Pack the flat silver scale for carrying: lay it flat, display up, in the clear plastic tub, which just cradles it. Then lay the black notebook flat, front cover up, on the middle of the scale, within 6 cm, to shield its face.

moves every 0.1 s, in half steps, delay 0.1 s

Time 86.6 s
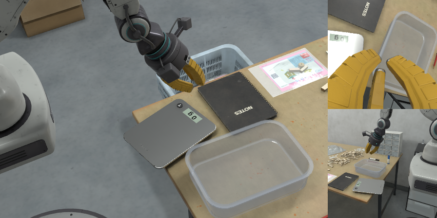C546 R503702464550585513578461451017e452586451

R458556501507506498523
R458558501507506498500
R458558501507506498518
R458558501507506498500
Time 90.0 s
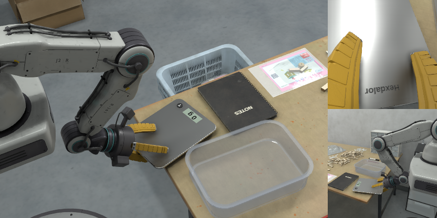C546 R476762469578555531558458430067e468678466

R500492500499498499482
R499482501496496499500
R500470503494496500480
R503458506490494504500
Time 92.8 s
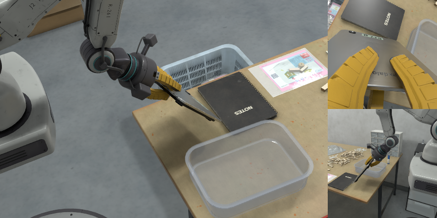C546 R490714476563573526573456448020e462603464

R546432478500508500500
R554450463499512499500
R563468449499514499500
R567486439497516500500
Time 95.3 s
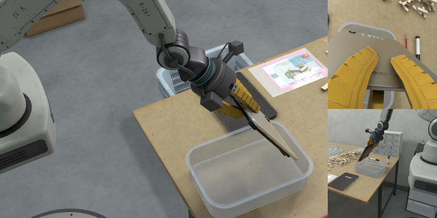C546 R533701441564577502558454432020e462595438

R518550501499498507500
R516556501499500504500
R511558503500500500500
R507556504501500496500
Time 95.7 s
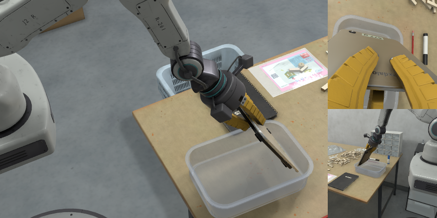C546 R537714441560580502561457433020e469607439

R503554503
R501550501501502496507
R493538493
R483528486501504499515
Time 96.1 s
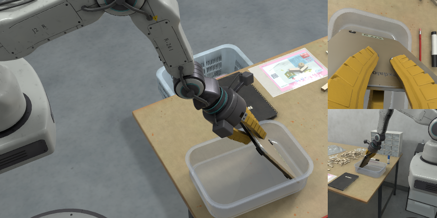C546 R537725441561579502559456433020e473615439

R476524482501504496507
R473528479501506490500
R471534481504508479492
R473536482505508469494
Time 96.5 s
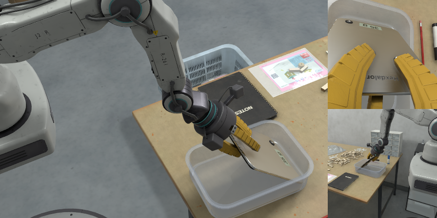C546 R532732437568573501552452429030e476622437

R473538485505508466500
R476534485506508467500
R481526488505506474500
R489518492505506483500
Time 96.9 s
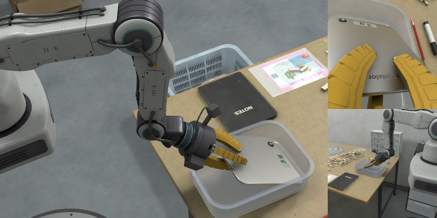C546 R527739435582558499538446425030e479635435

R491514495505504489500
R493514496504504496511
R494516497503502503500
R496516499502502507514
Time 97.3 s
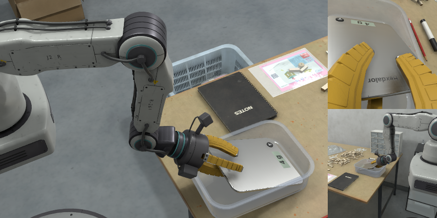C546 R525742434585553499532446422042e480644435

R499516499502500513500
R499516499500500517513
R500516500498498517500
R500516500498498517512
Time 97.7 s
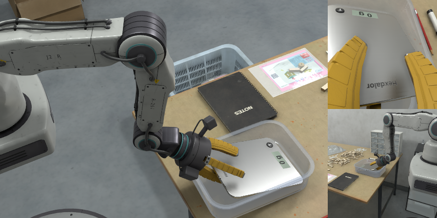C546 R524747433579562499538450422065e480643434

R501514501499498516500
R500512500497498514509
R500512500497496514500
R497510500497496514506
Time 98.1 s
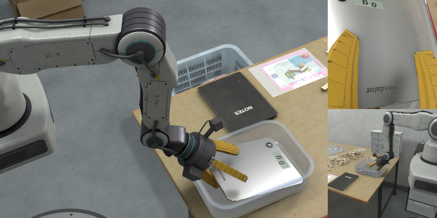C546 R525750433572570499544453423083e479641434

R497508500497498511500
R497508500499498510504
R497506500499498510500
R497504500499496510504
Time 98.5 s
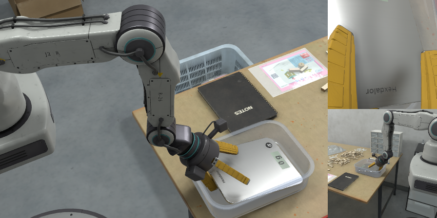C546 R524751433567575499548455425093e479640434

R497504500496496510500
R497504500497496511503
R497504500497498511500
R496504499499498513500
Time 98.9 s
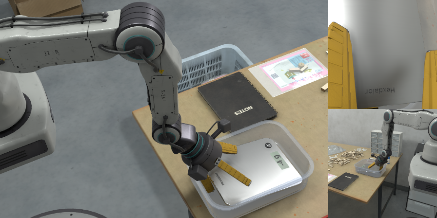C546 R524753433560580499554458427100e479638434

R496506499499498513500
R496506499499498516500
R496508499499498518500
R494506497500500520500
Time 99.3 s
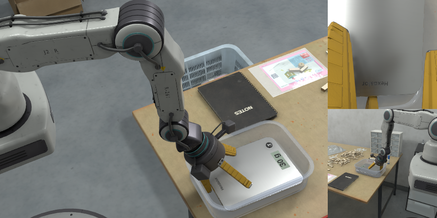C546 R523754433552586499559463428100e479637434

R494504497500500520500
R496502496500500517500
R497502497500500511500
hold
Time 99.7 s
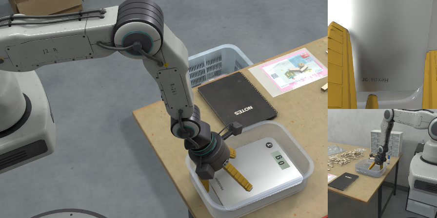C546 R522755432540592499563472428100e479635434

hold
R501482499
R504462498
R508436500
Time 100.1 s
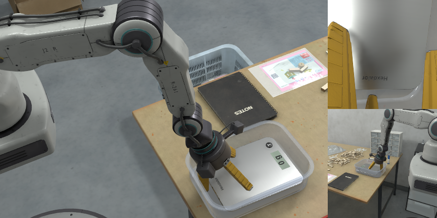C546 R523751432539592499563472428100e478632433

R509420505500498500500
R513422532496484502500
R517440563493468504500
R519468596489454506500
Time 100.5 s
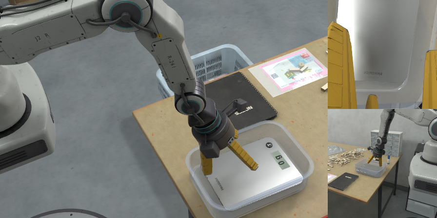C546 R525737437539592500569471434100e476621435

R518492617487444505500
R515502626486440503500
R517504627486440503500
R517510624487442505500
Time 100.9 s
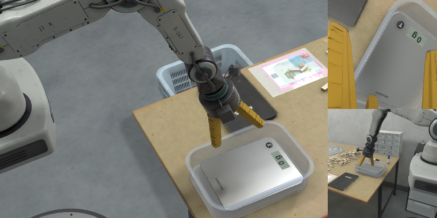C546 R529735461534594506591469471100e474620449

R515518620489444503500
R514532613490448502500
R512544606490454502500
R510554596492458500500
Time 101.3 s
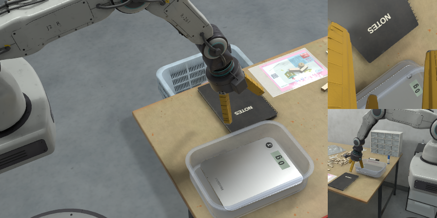C546 R532740486528596510595471512100e473630463

R510558585493462499500
R509552569494470500500
R508542558496476499500
R505530541499482499500
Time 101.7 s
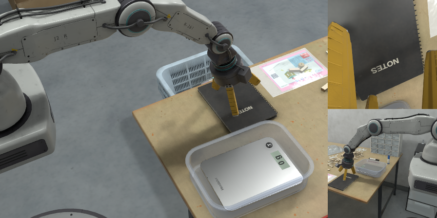C546 R535753504524596512588474540100e470657473

R503514520
hold
hold
hold
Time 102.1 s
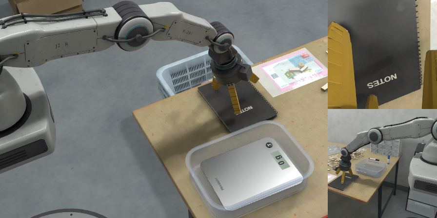C546 R535755507524596512586473544100e469663474

hold
R499498499500500500500
R500498497
hold
R500500497
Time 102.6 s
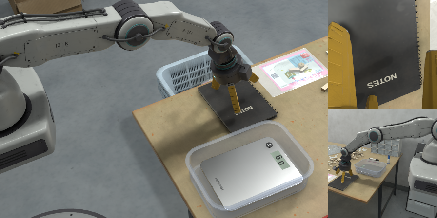C546 R535755507524596512586473544100e469662474

hold
hold
R501508499501500499500
R501516499501500496500
R501522499503500494500
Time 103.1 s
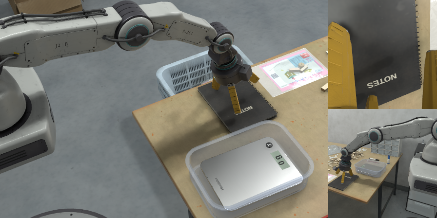C546 R535755507524596512586473543100e469663474

R500518500
R490512496499500501500
R480514492496500507500
R459518482490498519500
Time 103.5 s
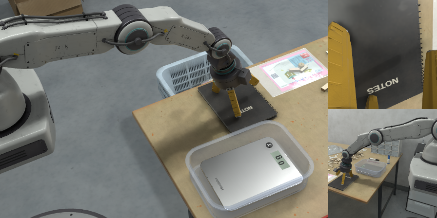C546 R535758507526596513586471543099e469664474

R440520476486498526500
R427522472485498530500
R423522470485500530500
R426520473491514521500
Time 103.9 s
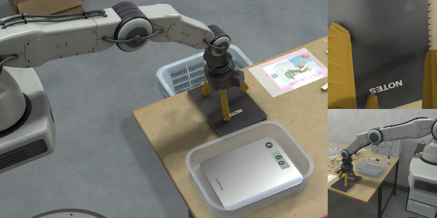C546 R523760503508600504588491546100e468663475

R430516477495530511500
R427514477497546506500
R423512476500558503500
R420512473499566501500
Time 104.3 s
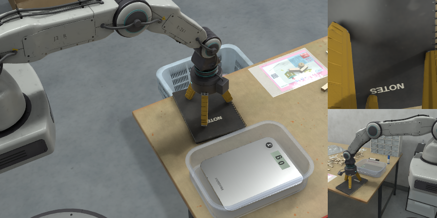C546 R511760499501600500596499528100e469653476

R419512472500568500500
R419512472500568500500
R419512475500568500500
R419512475500568500500
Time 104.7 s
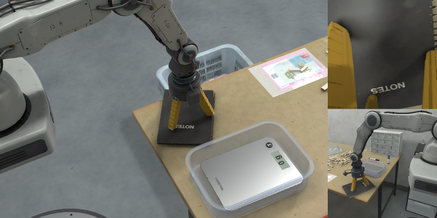C546 R496760494500600500598500480101e468641478

R420512473500566500500
R427512475500552500500
R437512479500532500500
R456506485500514500500
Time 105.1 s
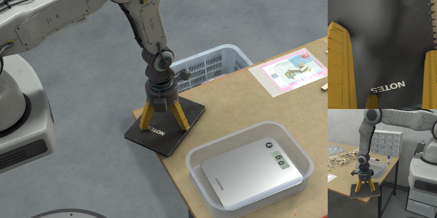C546 R479760489500600500578500437100e466635481

R479494493
R497482497500502500500
R506472500
R498472490505498491500
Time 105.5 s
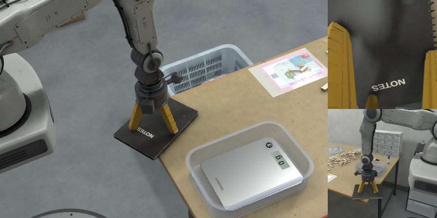C546 R476758488500600500575500434100e465631481

R485478475515492476500
R477480464520490464500
R475480462520490461500
R477482464518490461500
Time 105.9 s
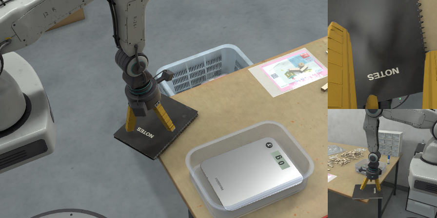C546 R473753484515598509578494437100e465627479

R477482464516490460500
R477482464515492459500
R478482465515492459500
R484486471509494467500
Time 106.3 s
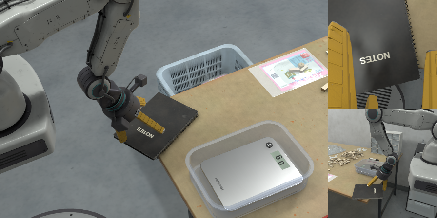C546 R467749476541588523578479441100e468636477

R493494485505498483500
hold
hold
hold
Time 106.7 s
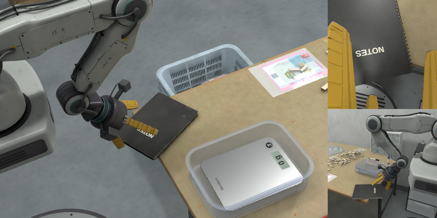C546 R465747473553580528576470442100e470647475

hold
hold
R501502499
hold
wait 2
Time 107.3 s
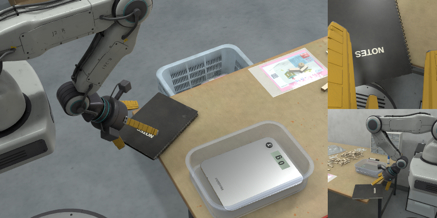C546 R465747472553580528575470442100e470648475

R503522503
R503546506501498499500
R504560507503498494497
R504562507505498491491
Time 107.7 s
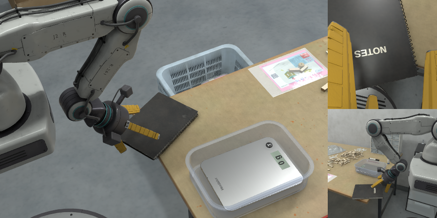C546 R466756474555579529575469442100e469656476

R506550508510498481500
R509530508515498473485
R511514508518498467500
R513506510516498469477
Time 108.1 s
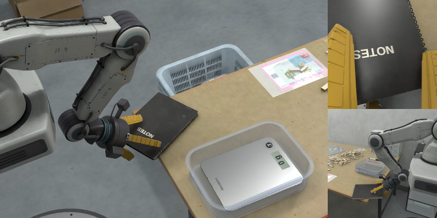C546 R468763476567564537570461440088e465674474

R507502507512500479500
R503498503507500490480
R503492503500498494500
R506482503497496497478
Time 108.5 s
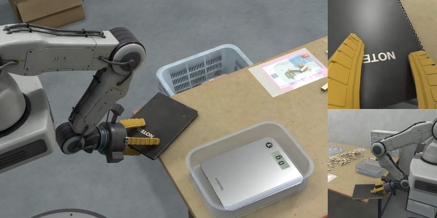C546 R469763477573554541566457438063e463681474

R509470505493494499500
R511464508492494500477
R513458512490492502500
R513456515487492505477
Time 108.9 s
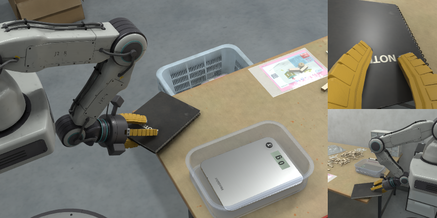C546 R470756479573555542568454443039e464675476

R513454515485492507500
R513454515486492509476
R512456517487492507500
R510458518490492507490
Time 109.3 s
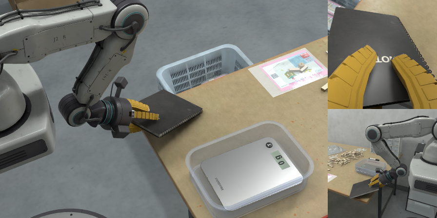C546 R472746483567562541573452452024e467659479

R513456521490492507490
R517452522490492507490
R524448518490494507490
R531444508492500506490
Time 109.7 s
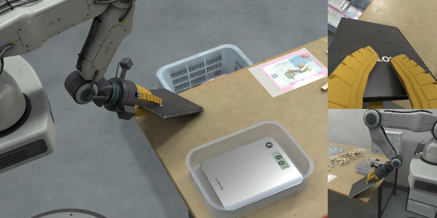C546 R475737488562568539578453460022e466640481

R539438491496506504500
R549434475499512501491
R553432468500514500491
R553430468499514499491
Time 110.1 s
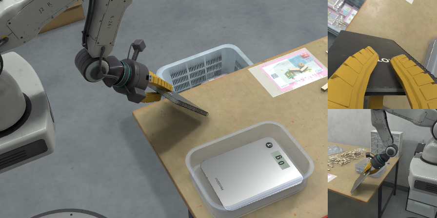C546 R485723485561571534577454457020e464619475

R553432465499512499500
R557434461499514499500
R561444451499516499500
R565458438499518499500
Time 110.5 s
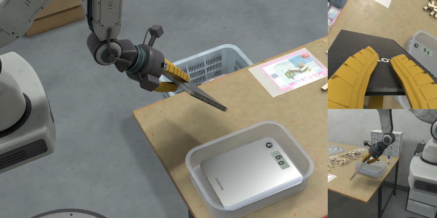C546 R496709478564572526573453450020e460601464

R568478426500520497500
R570492418498522496500
R572500414498522496500
R570502412498520496500
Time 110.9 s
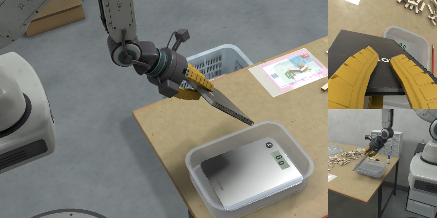C546 R511706462569571515564451440020e461596452

R569502414497518497500
R568502415497518497500
R559502424498516496500
R547502437498512496500
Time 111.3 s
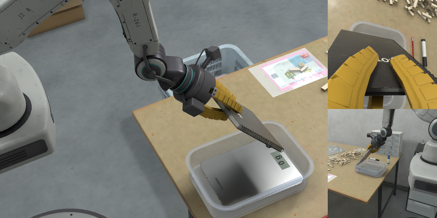C546 R527707443571570504554449432020e465600440

R528500463
R508498486
hold
hold
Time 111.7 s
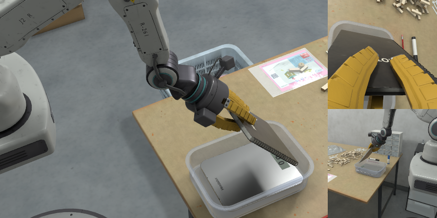C546 R531707438572570501551448431020e466601437

R499498501501500499500
hold
R497510503501500496500
R496530504503502491500
R496546507504502490500
